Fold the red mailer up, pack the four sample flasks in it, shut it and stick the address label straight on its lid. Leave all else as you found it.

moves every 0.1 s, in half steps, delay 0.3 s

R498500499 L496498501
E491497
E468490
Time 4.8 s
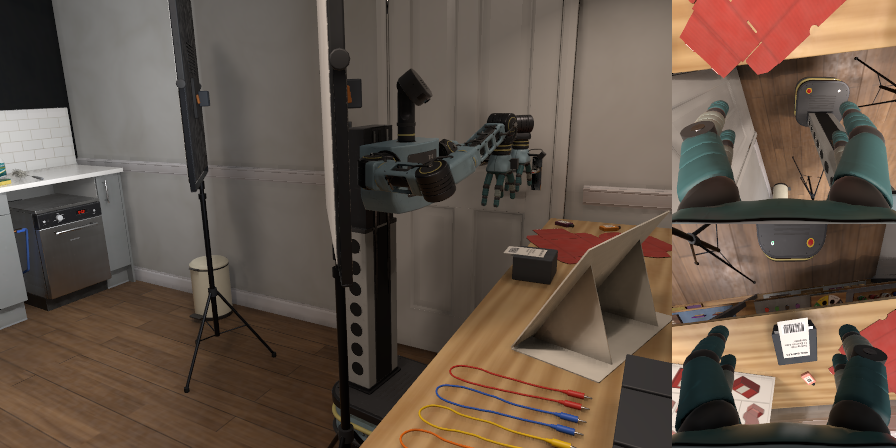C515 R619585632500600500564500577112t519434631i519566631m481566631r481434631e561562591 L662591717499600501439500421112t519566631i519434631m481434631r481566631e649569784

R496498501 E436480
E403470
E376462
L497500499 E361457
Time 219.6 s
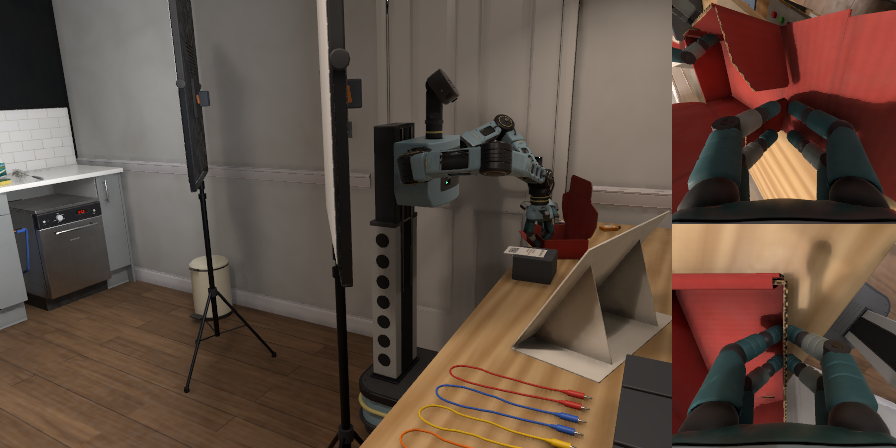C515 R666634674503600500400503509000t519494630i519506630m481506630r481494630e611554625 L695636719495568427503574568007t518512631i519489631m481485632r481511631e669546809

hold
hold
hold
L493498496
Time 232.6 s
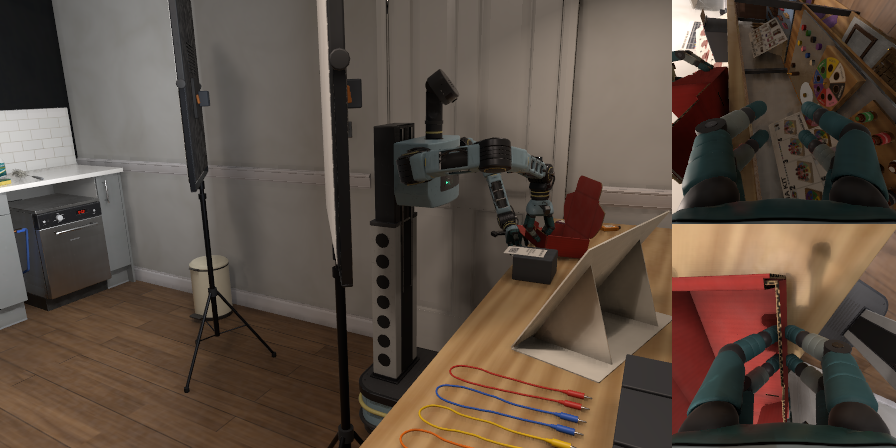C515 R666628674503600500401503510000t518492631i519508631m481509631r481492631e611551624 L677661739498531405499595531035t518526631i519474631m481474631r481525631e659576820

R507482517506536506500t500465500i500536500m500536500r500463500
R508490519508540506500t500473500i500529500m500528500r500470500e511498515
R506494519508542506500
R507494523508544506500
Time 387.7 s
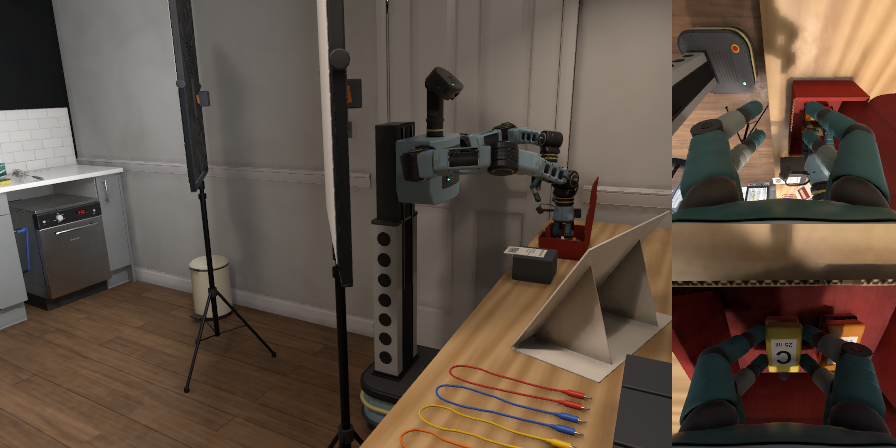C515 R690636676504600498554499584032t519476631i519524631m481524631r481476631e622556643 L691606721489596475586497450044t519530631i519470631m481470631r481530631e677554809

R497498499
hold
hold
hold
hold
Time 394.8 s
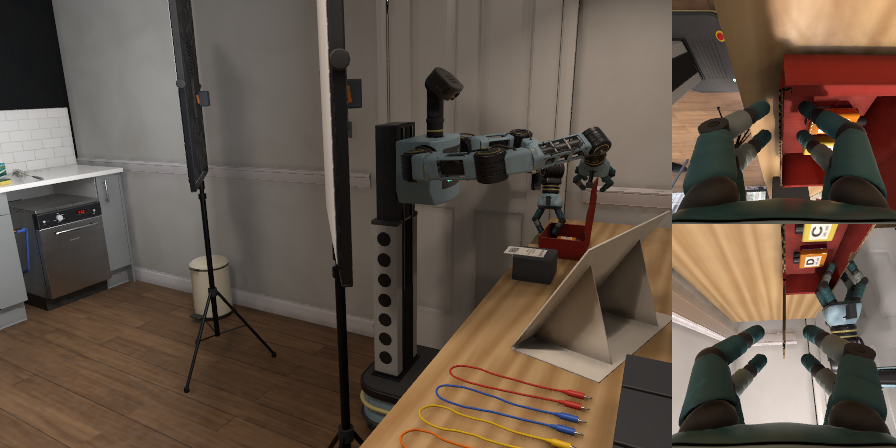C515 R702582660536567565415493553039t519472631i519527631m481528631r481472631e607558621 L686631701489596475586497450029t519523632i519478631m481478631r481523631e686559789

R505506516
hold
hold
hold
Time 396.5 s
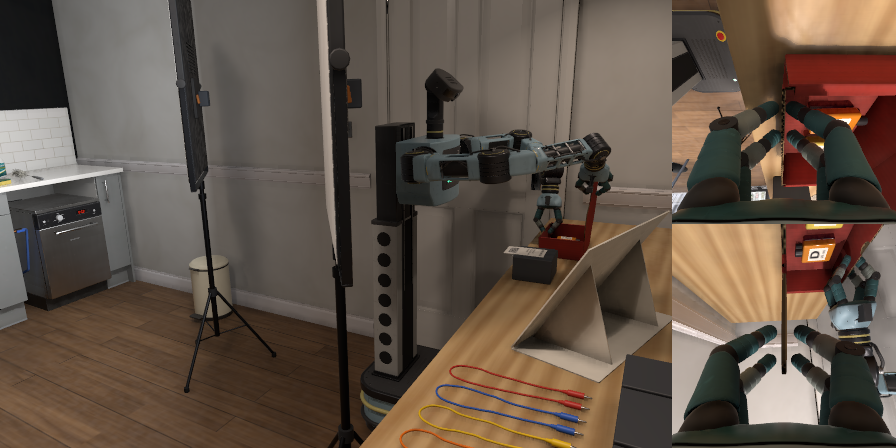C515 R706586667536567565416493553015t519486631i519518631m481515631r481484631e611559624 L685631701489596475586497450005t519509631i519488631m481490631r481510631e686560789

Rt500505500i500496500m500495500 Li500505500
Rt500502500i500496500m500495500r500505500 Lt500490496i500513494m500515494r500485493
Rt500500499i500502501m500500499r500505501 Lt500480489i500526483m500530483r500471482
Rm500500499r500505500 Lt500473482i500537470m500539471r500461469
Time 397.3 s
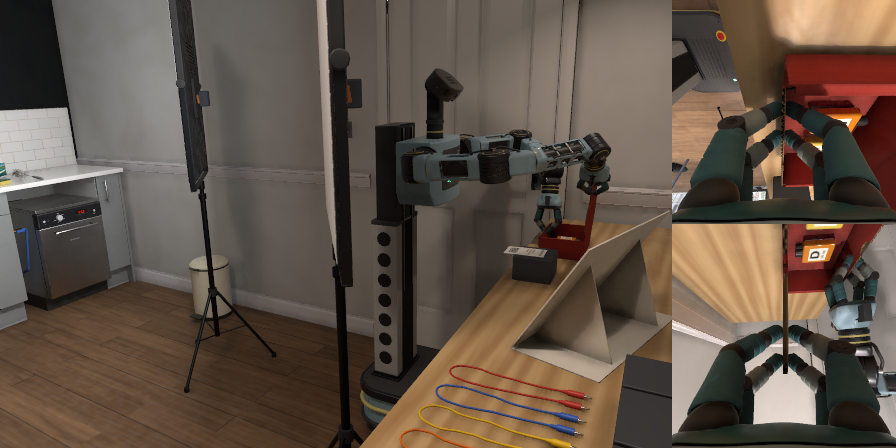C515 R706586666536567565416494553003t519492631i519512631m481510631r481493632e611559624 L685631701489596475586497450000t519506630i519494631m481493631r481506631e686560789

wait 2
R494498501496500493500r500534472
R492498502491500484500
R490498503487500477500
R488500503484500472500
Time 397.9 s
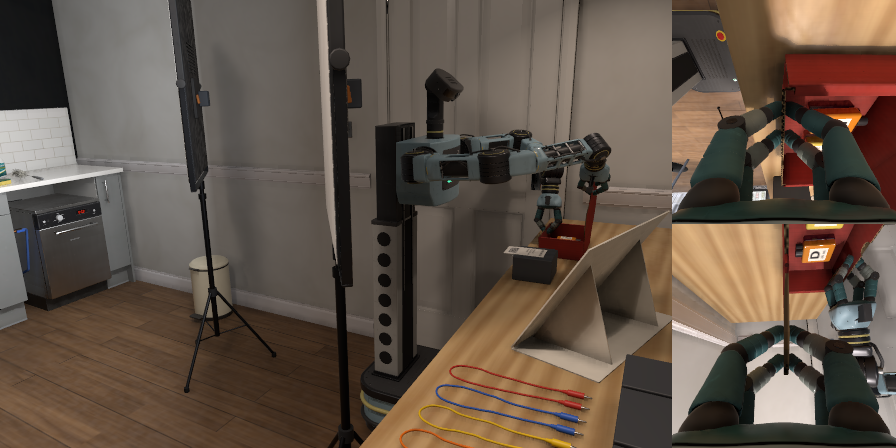C515 R706586667536567565415494553000t519495630i519508630m481507631r481495630e611559624 L685631701489596475586497450000t519506630i519494631m481493631r481505631e686560789

R487500505481500467500
R487502505477500465500
R485502506476500463500e461494469
R487504505475500461500e463492473
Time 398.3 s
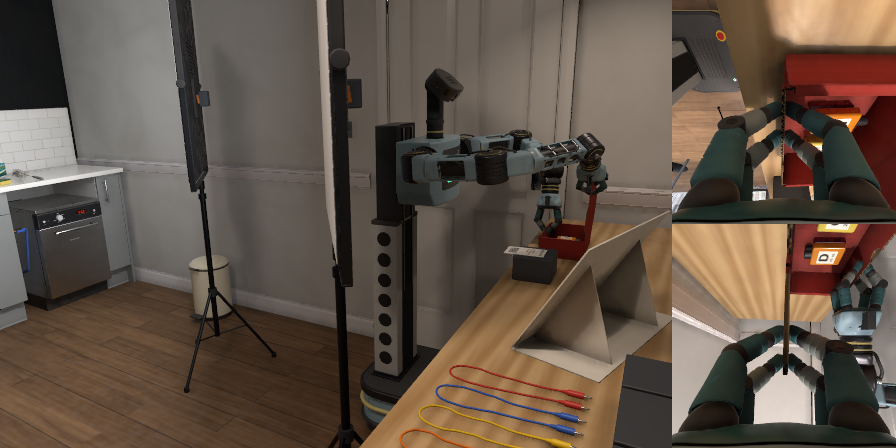C515 R705586667543567561415506553000t519496630i519508630m481507631r481495630e607559620 L685631701489596475586497450000t519506630i519494631m481493631r481505631e686560789

R485506506476500458500e462490474
R485508506475498457500
R485508506473498458500m500465472r500536472
R485510506473498458500
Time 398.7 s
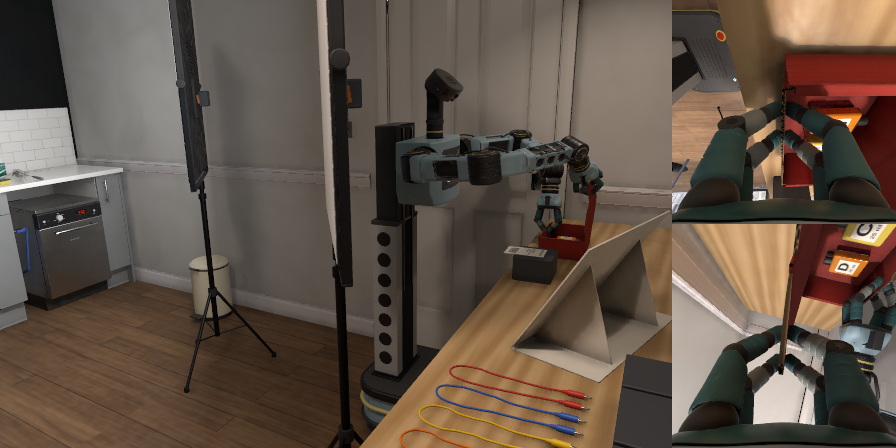C515 R704587668559563551420533551000t519496630i519509630m481505630r481493631e599558614 L685631701489596475586497450000t518506630i519494631m481493631r481505631e686560789

R485510506474500459500
R485510506475498461500 Lt500476485i500535472m500538470
R485510506476498463500
R488510507480498465500
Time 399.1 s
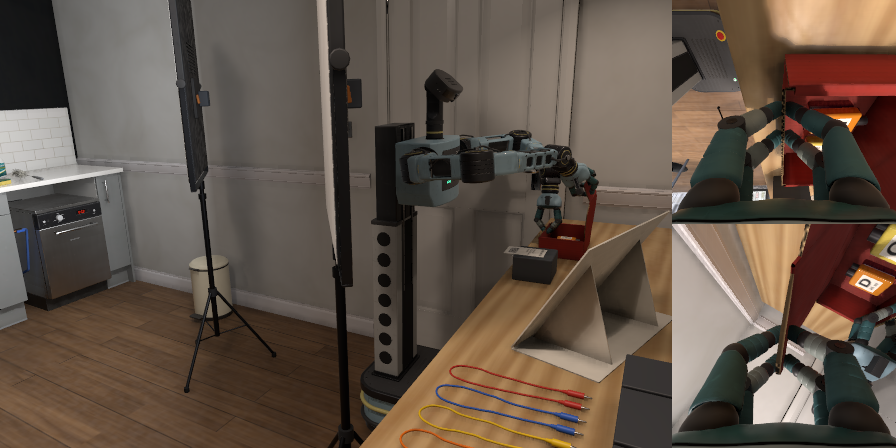C515 R702588669573554542432558544000t519496630i519509630m481504630r481492631e593556611 L685631701489596475586497450000t518506630i519494631m481493631r481505631e686561789

R490510506482500469500
R491510505485500474500
R494506501489500481500
hold
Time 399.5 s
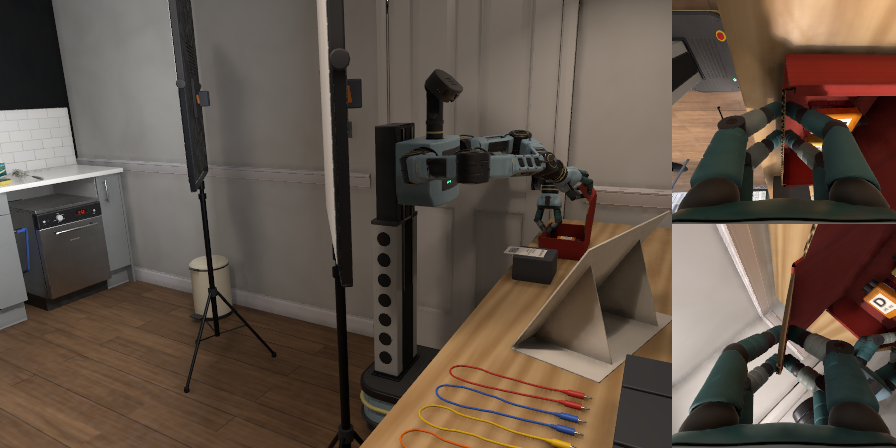C515 R700589670583543537445576535000t519496630i519509630m481504630r481492631e590560609 L685631701489596475586497450000t518506630i519494631m481493631r481505631e686561789

hold
Ri500465474m500466474
hold
hold
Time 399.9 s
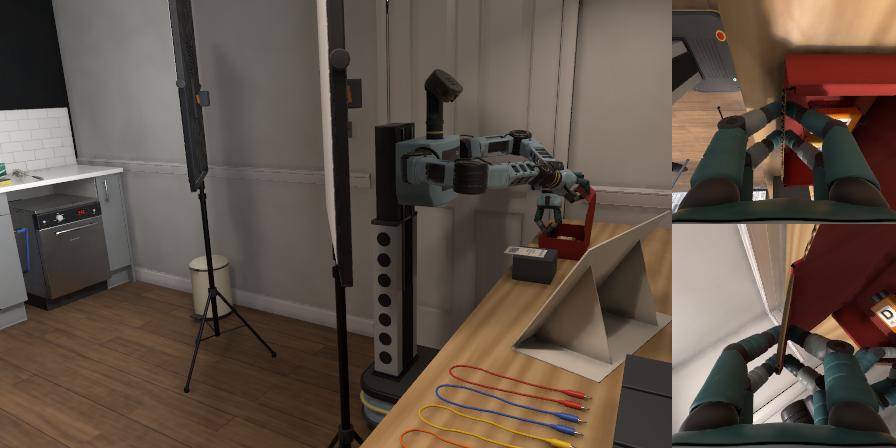C515 R700590671586537534453583530000t519496630i519509630m481504630r481492631e589564608 L685631701489596475586497450000t518506630i519494631m481493631r481505631e686561789

hold
R497504499494500494500
R495506503490500487500
R493510504485500478500
R493512504484500472500
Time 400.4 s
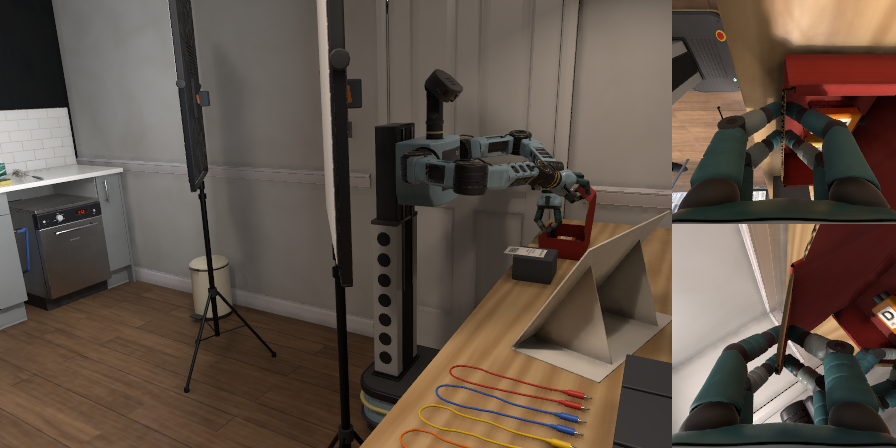C515 R700590671587536534453583530000t519496630i519509630m481504630r481492631e589564608 L685631701489596475586497450000t518506630i519494631m481493631r481505631e686561789

R492514502482500469500
R492516502480500465500
R492516502479500464500
R494518501476500463500
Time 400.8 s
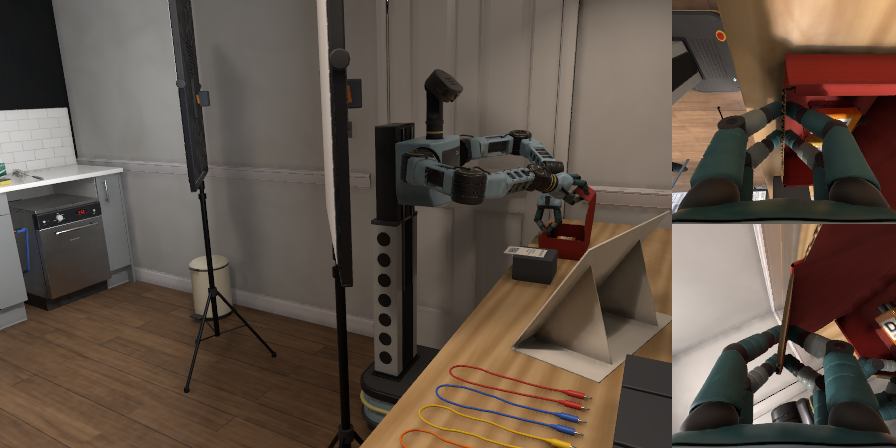C515 R699592671591527531465591523000t519496630i519508630m481504630r481492631e587573608 L685631701489596475586497450000t518506630i519494631m481493631r481505631e686561789

R496518500479500464500
R497518502479500464500m500467474r500537471
R497518502480500465500
R498516501481500467500
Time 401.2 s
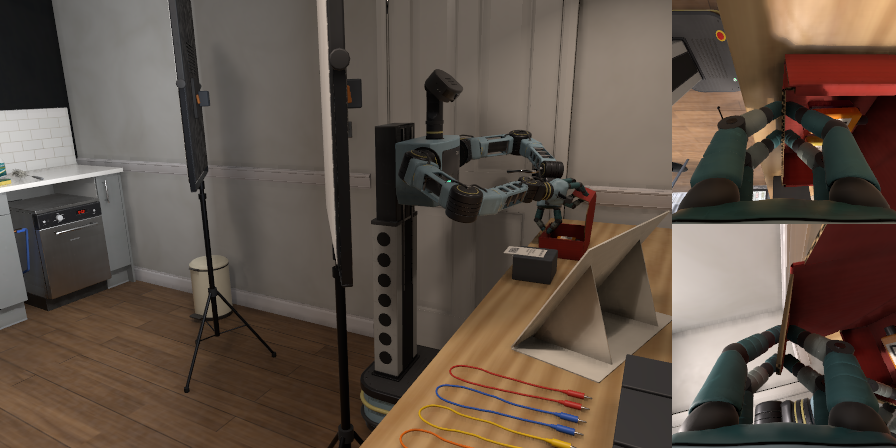C515 R698593672595514529482598512000t519496630i519508630m481504630r481492631e585582609 L685631701489596475586497450000t518506630i519494631m481493631r481505631e686561789

R498514501483500471500
R497514499486500476500
hold
Rr500538470
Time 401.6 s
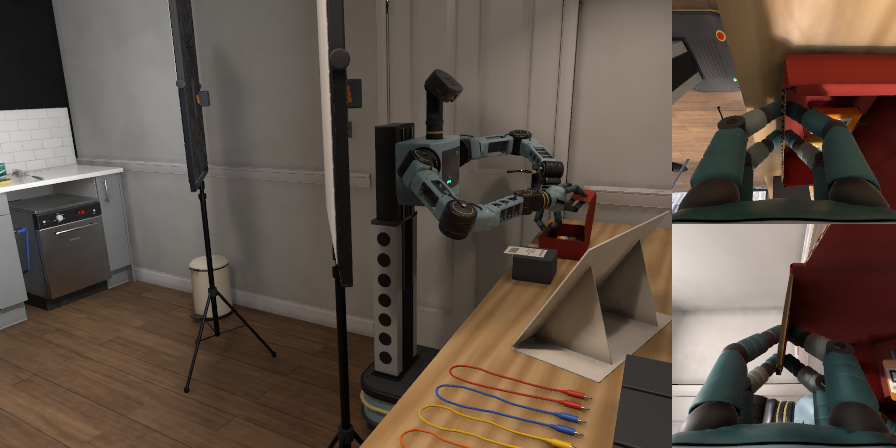C515 R698596672596497529503600499000t519496630i519508630m481504630r481492631e581598614 L685631701489596475586497450000t518506630i519494631m481493631r481505631e686561789

R499504498498502497500
hold
hold
hold
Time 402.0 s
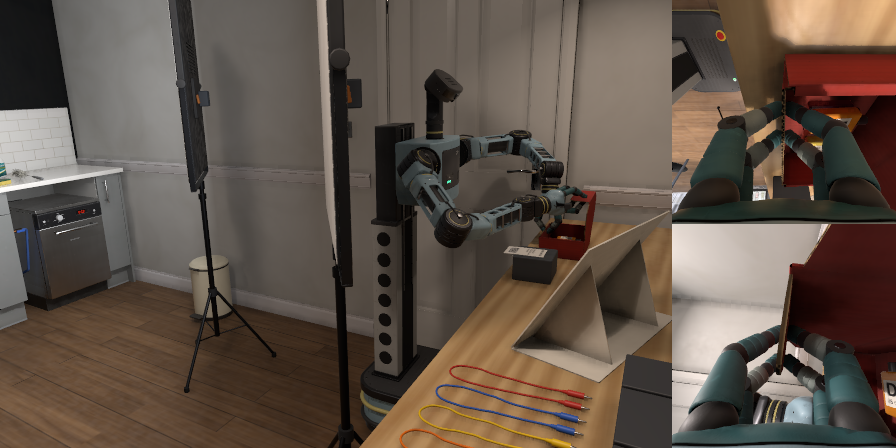C515 R698597672595492529509599495000t519496630i519508630m481504630r481492631e580603616 L685631701489596475587497450000t518506630i519494631m481493631r481506631e686561789

R499498498505500509500
R500494500510500517500
R500492500515500526500
R500490500519500533500
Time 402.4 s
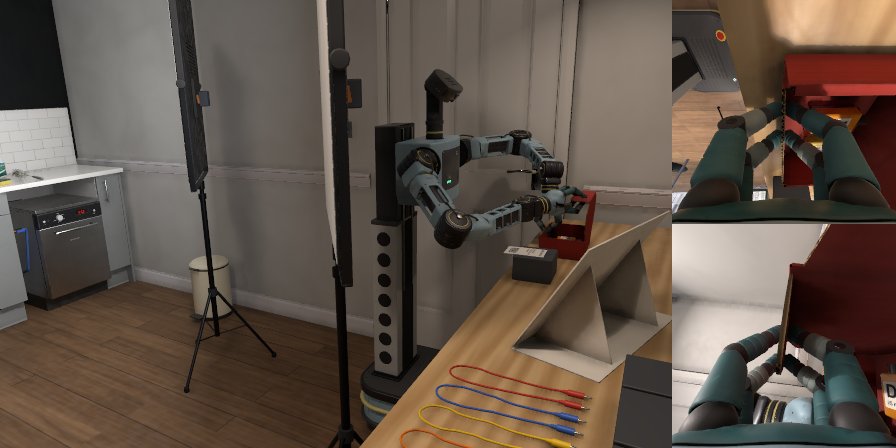C515 R698597672595492529510599495000t519496630i519508630m481504630r481492631e579603617 L685631701489596475587497450000t518506630i519494631m481493631r481506631e686561789

R499488498522500538500 Lt500477486m500538469r500462469
R499486498524500542500t499525483r500538469
R501486497525500543500
R503486498525500543500
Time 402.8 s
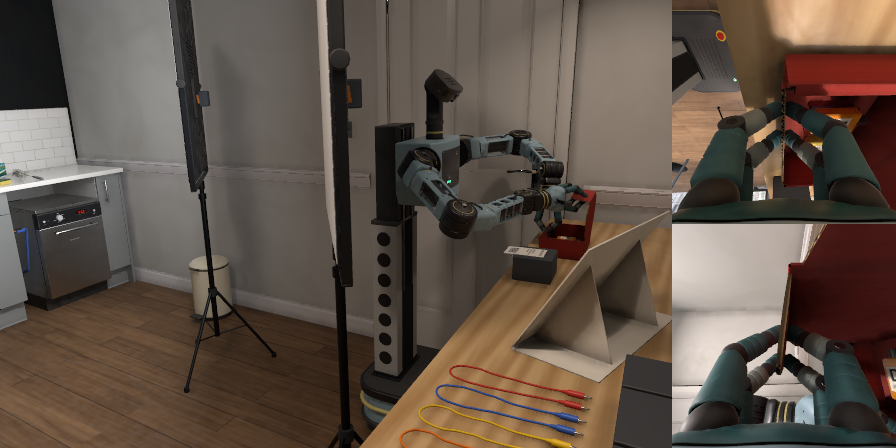C515 R698595672596503529495600504000t519496630i519508630m481504630r481492631e582595612 L685631701489596475587497450000t518506630i519494631m481493631r481506631e686561789

R503488498524500542500
R503488498522500538500i500467476m500467475
R503490498520500535500
R502492496517500529500
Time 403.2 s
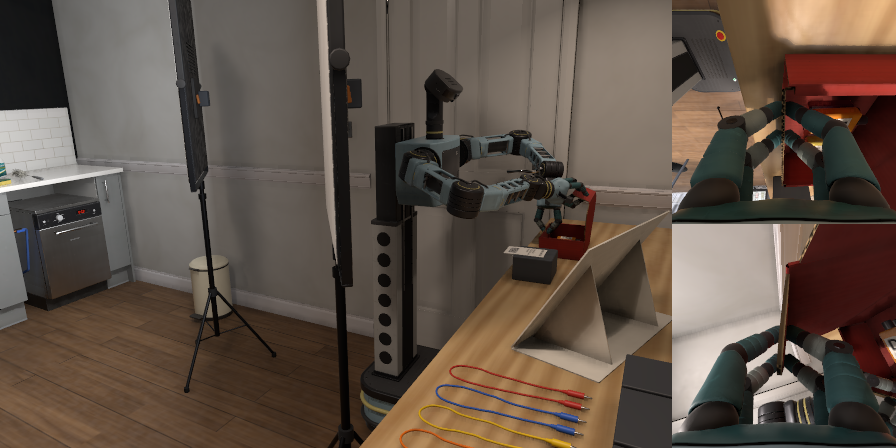C515 R698593671593521530472594518000t518495630i519507630m481505630r481493631e586579608 L685631701489596475587497450000t518506630i519494631m481493631r481505631e686561789

R501494497511500519500
hold
hold
hold
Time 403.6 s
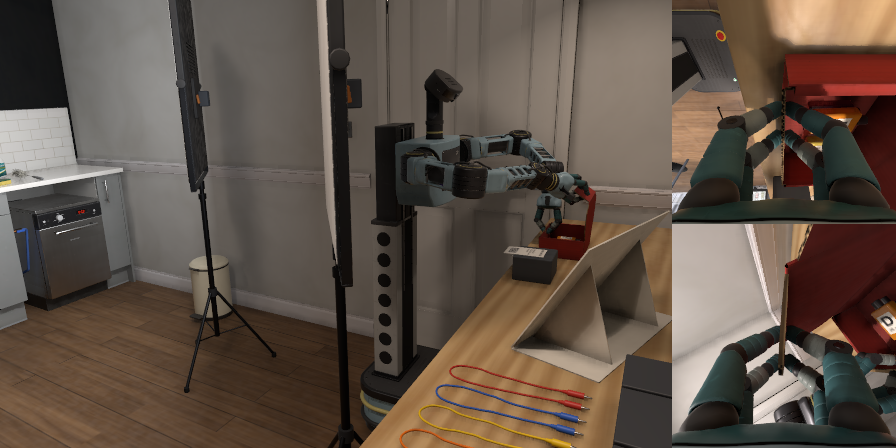C515 R699591671588535534456585528000t518495630i519507630m481505630r481493631e589566608 L685631701489596475587497450000t518506630i519494631m481493631r481505631e686561789

R498502501501500502500
hold
hold
hold
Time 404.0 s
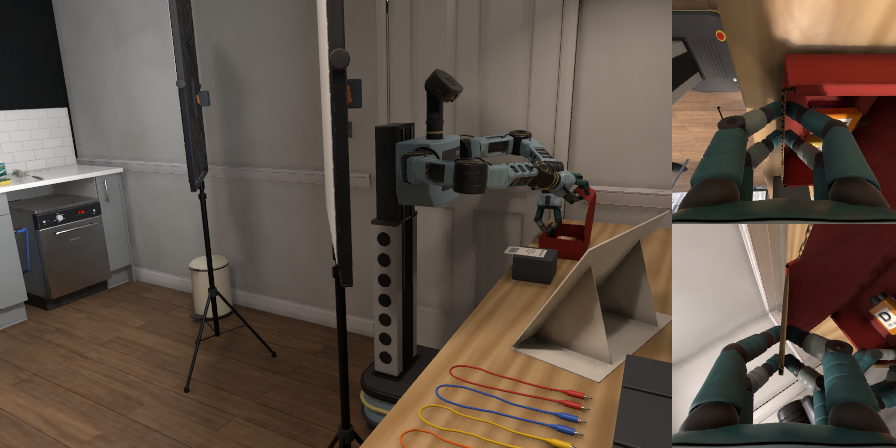C515 R699591671587536534453583529000t518495630i519507630m481505630r481493631e589563608 L685631701489596475586497450000t518506630i519494631m481493631r481505631e686561789

R497500499
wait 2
R498500501
Rt500517491i500479488m500478487r500525485 Lt500485493i500523486m500526484r500474484
Rt500503498i500496498m500496498r500505498 Lt500497499i500504498m500505498r500495498
Rt500498500i500502500m500502500r500498500 Lt500502500i500498500m500498500r500502500
Rt500496500i500504500m500503500r500496500 Lt500504500i500496500m500496500r500504500
Rt500492500i500508500m500509500r500493500 Lt500508500i500493500m500493500r500509500
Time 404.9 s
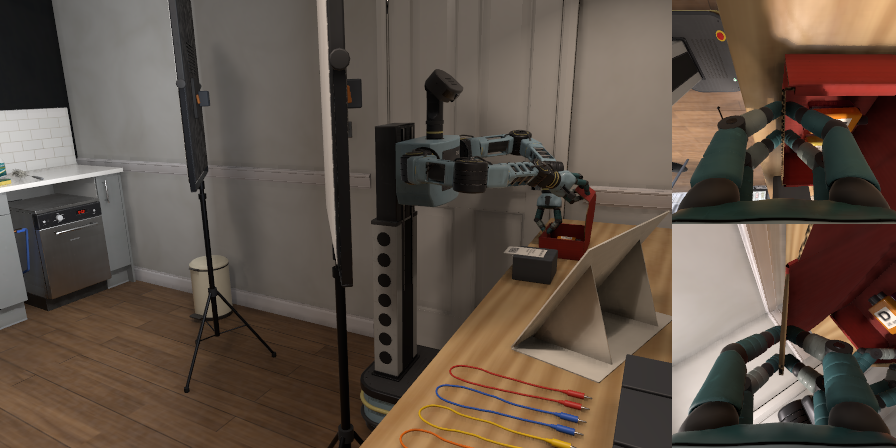C515 R699591671586537534453583530000t518495630i519508630m481505630r481493631e589563608 L685631701489596475586497450000t518507631i519493631m481493631r481506631e686561789

Rt500481500i500519501m500520500r500482499 Lt500518500i500483500m500483500r500519499
Ri500514501m500517500r500481499 Lt500514500i500486500m500486500r500515499
Rt500490500m500511500r500488499 Lt500508500m500491500
Rr500497500 Lr500503500
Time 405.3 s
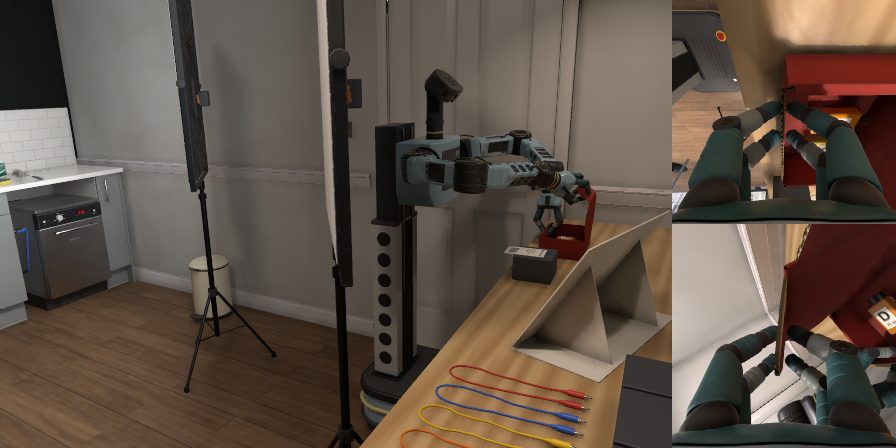C515 R699591671586537534453583530009t518488631i519513630m481511631r481486631e589563608 L685631701489596475586497450009t518513631i519488631m481487631r481512632e686561789

Li500499500
R492496498r500502500 L498496501
R482492492501500502500r500502500 L497484502
R467486487503500505500 L496470505
R458480483504500507500 L498460508
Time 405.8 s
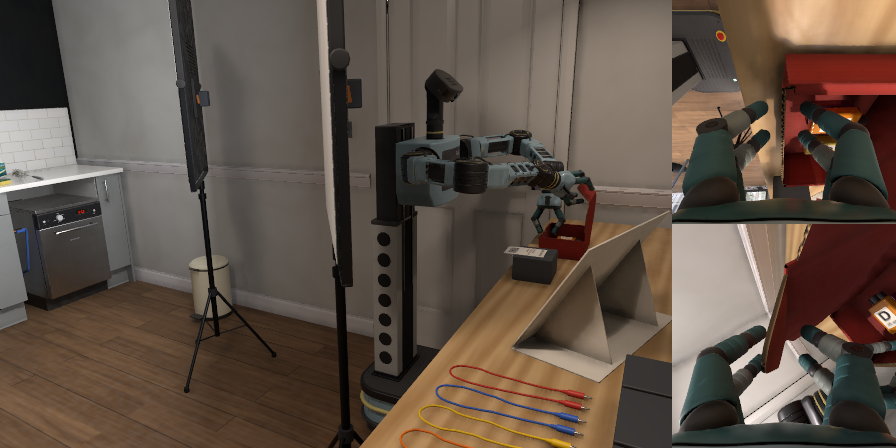C515 R699591671586537534453583530035t518474631i519525631m481525631r481473631e589563608 L685631701489596475586497450032t518524631i519476631m481476631r481525631e686560789

R451474480504500507500 L499454510
R449472476505500509500 L503452512
R450476473507500512500 L508450514
R455486466510500517500 L513452518498500504500
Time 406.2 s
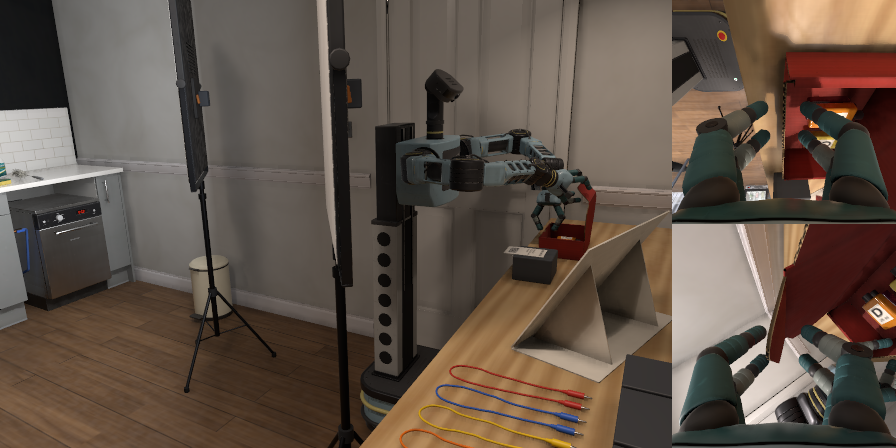C515 R694589669586538535451581531035t518474631i519525631m481525631r481475631e583559606 L685626702489596475587496450032t518524631i519476631m481476631r481525631e685559791

R461494460513500523500 L519452521492500507500
R465498456513500527500 L528454525489500509500
R467498455514500529500 L539454528485500511500
R470498455515500530500 L548458530486500512500
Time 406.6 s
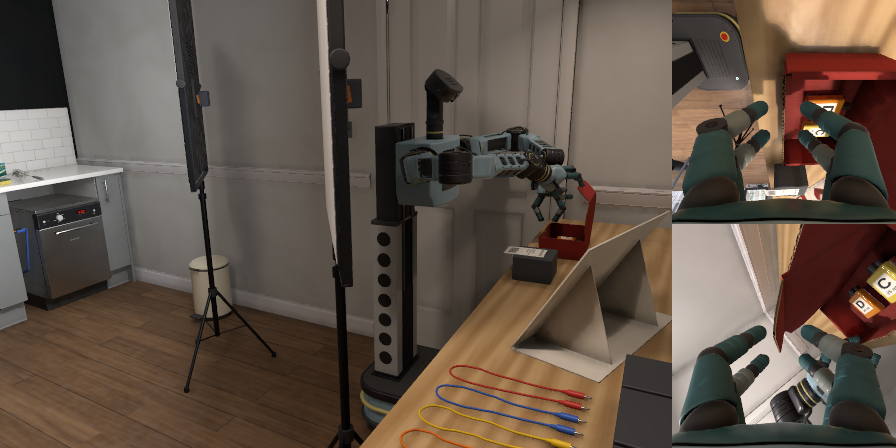C515 R687585665583542536446577534035t518474631i519525631m481525631r481475631e576555604 L686619704489596474587497450032t518524631i519476631m481476631r481525631e684557794

R472500459515500530500 L553460532485500513500
R476502463517500529500 L555460531485500513500
R482504464518500531500 L556458530484500512500
R489508465518500531500 L561456529484500512500
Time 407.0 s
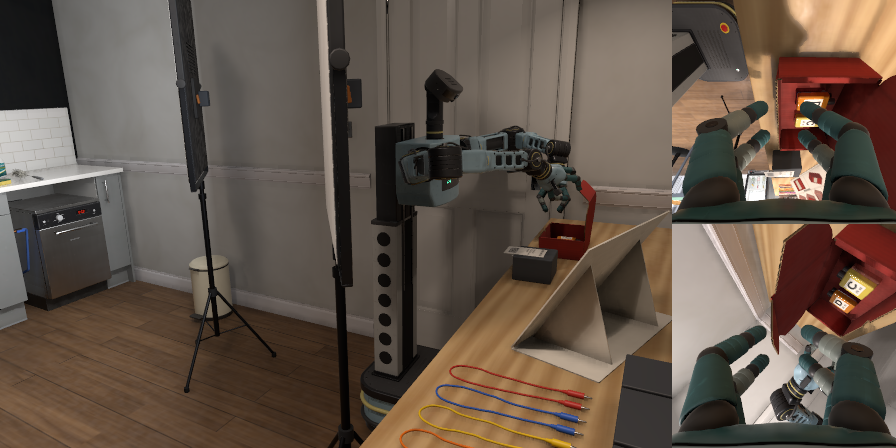C515 R681585657576551539435565541035t518474631i519525631m481525631r481475631e570552603 L692612708483593468587498450032t518524631i519476631m481476631r481525631e682558800

R495510464516500532500 L563456528484500512500
R503514461515500530500e528500505 L565456525485500513500
R509516460515500530500 L565460520485500513500
R515520461514500529500 L563466512484500512500
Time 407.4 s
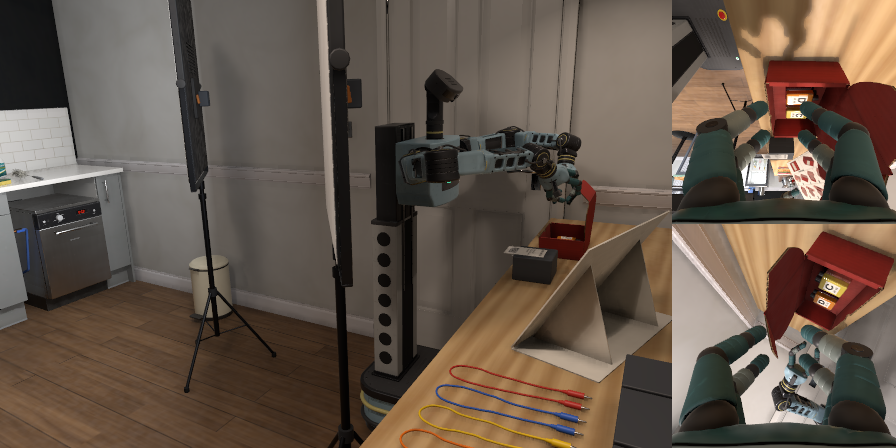C515 R678586650565561546424546547035t518474631i519525631m481525631r481475631e569554603 L704603714475587458587501450032t518524631i519476631m481476631r481525631e680559804

R516522463514502529500 L558474504484500512500
R518522467516502528500 L552482493485500511500
R517522469515502526500 L546490483487500510500e520498451
R517520474514502524500 L542494476489500509500
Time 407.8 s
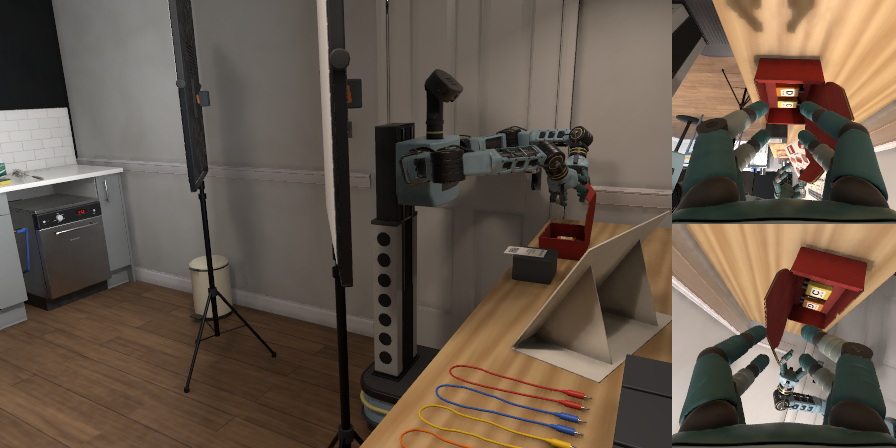C515 R679590643554567552418527550035t518474631i519525631m481525631r481475631e575555604 L715597716468581450586503450032t518524631i519476631m481476631r481525631e682559800

R519520480511500524500 L541498472490500506500
R522520485510500522500 L541502472491500505500
R524520493509502520500 L540506473491498505500
R525518504508502518500 L536508475491498505500
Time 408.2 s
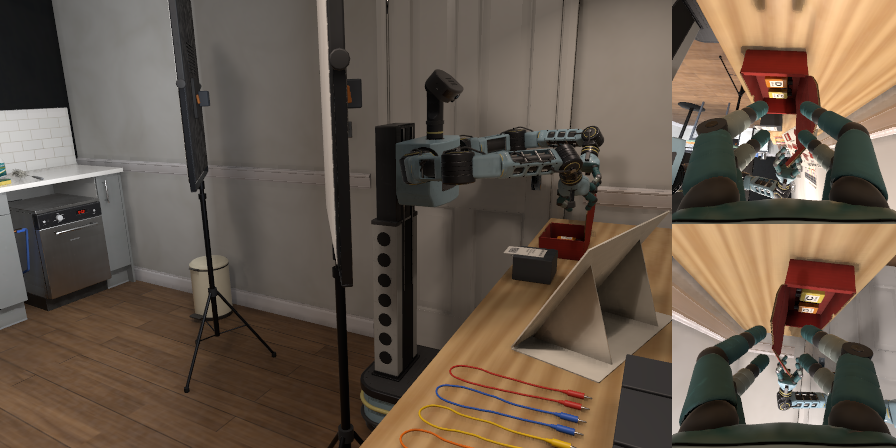C515 R682593638544569557416509553035t518474631i519525631m481525631r481475631e583557606 L723595714463575445586505449032t518524631i519476631m481476631r481525631e685559792

R523516508506502515500 L527506480
R514508508 L515504487497500502500
hold
hold
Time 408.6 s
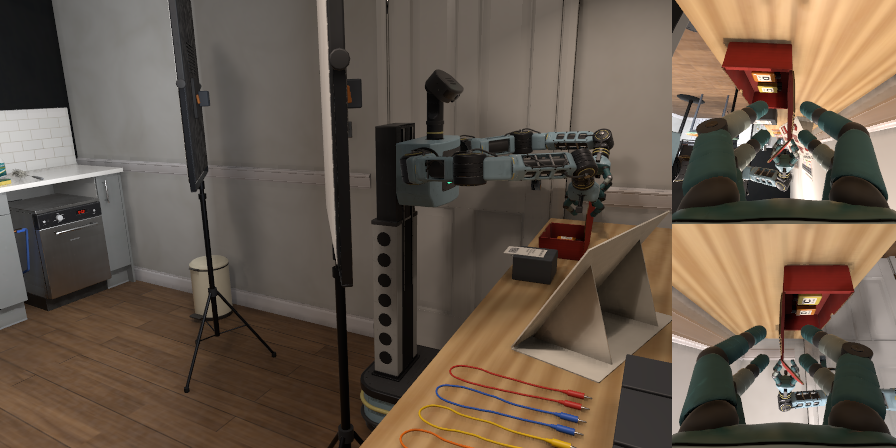C515 R686596637536570561415497553035t518474631i519525631m481525631r481475631e589558609 L729596709461571442586505449032t518524631i519476631m481476631r481525631e687560785

hold
hold
R499506505 L495506496
R502512511 L491512489
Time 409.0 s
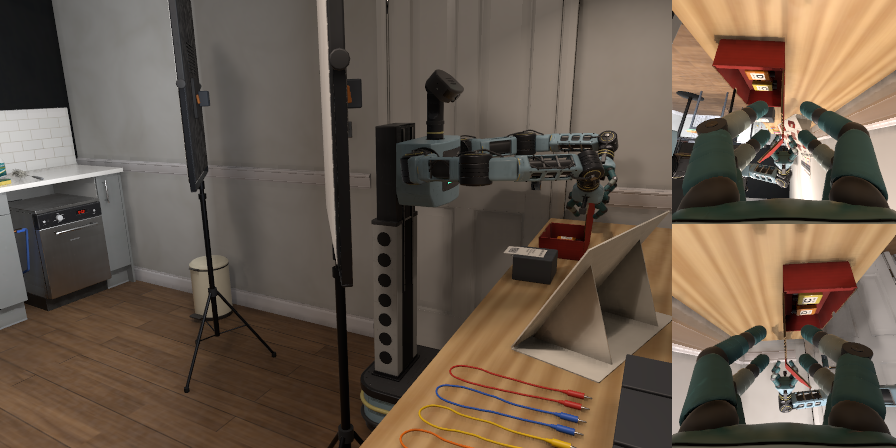C515 R688597638534571562416493553035t518474631i519525631m481525631r481475631e593558610 L732596708460570440586506449032t518524631i519476631m481476631r481525631e688561780

R506520518 L486520483
R508524521 L483524478
R507526524 L480528477
R506526522 L480528477499500498500
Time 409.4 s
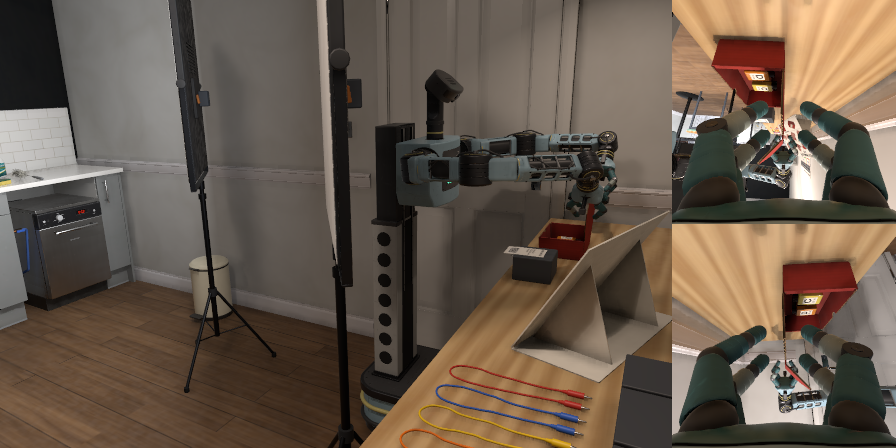C515 R688598639534571562416493553035t518474631i519525631m481525631r481475631e593559610 L731597707460570440586506449032t518524631i519476631m481476631r481525631e688561780

R505524520 L482524480
R506520518 L486520483
R503514512499500498500 L491514489
hold
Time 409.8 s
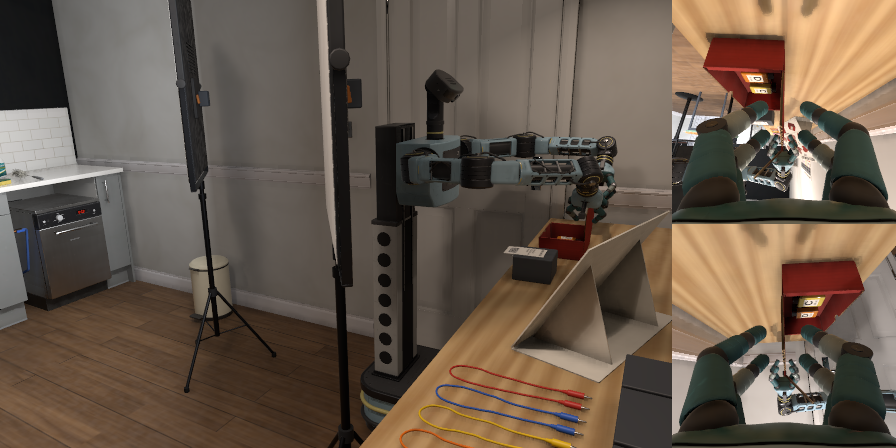C515 R690603643534571562416493553035t518474631i519525631m481525631r481475631e595561611 L728602702460570441586505449032t518524631i519476631m481476631r481525631e688563780

hold
hold
hold
hold
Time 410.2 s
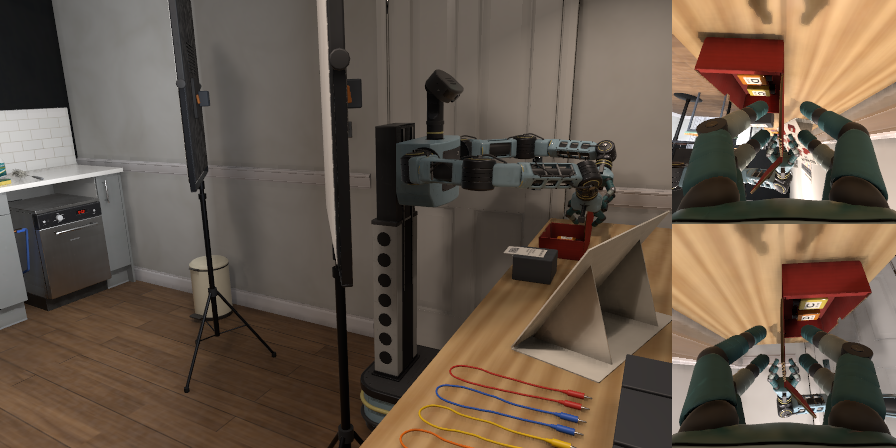C515 R691606644534571562416494553035t518474631i519525631m481525631r481475631e596562612 L727605701460570440586505449032t518524631i519476631m481476631r481525631e688564780

hold
L497498502
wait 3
Rt500505500i500495500m500496500r500504500 Lt500495500i500505500m500505500r500495500
hold
Ri500495500m500496500r500504500 Lt500495500i500505500m500505500r500495500
Rt500504500i500495500m500496500r500504500 Lt500495500i500505500m500505500r500495500
Rt500504500i500495500m500496500r500504500 Lt500495500i500505500m500505500r500495500
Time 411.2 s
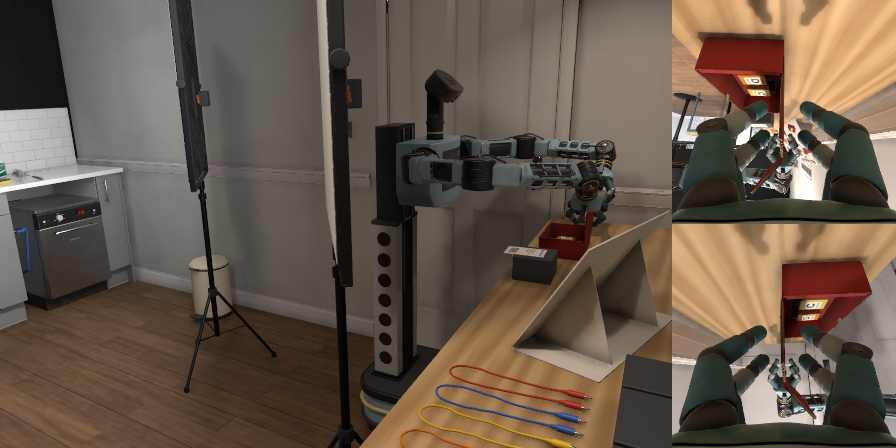C515 R691606644534571562416494553033t518475631i519525631m481525631r481475631e595562612 L727605701460570440586505449030t518523631i519477631m481477631r481524631e688564780

Rt500504500i500495500m500496500r500504500 Lt500495500i500505500m500505500r500495500
Rt500504500i500495500m500496500r500504500 Lt500495500i500505500m500505500r500495500
Rt500504500i500495500m500496500r500504500 Lt500495500i500505500m500505500r500495500
Rt500504500i500495500m500496500r500504500 Lt500495500i500505500m500505500r500495500
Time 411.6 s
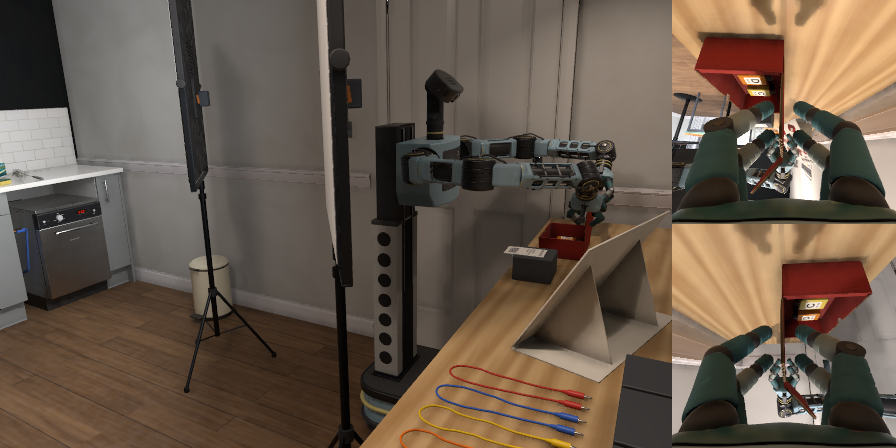C515 R691606644534571562416494553019t518482631i519518631m481519631r481481631e595562612 L727605701460570440586505449016t518516631i519484631m481484631r481517631e688564780

Rt500504500i500495500m500496500r500504500 Lt500495500i500505500m500505500r500495500
Rt500504500i500495500m500496500r500504500 Lt500495500i500505500m500505500r500495500
Rt500504500i500495500m500496500r500504500 Lt500495500i500505500m500505500r500495500
Rt500505500i500495500m500501500r500504500 Lt500500499i500500499m500501500r500495500
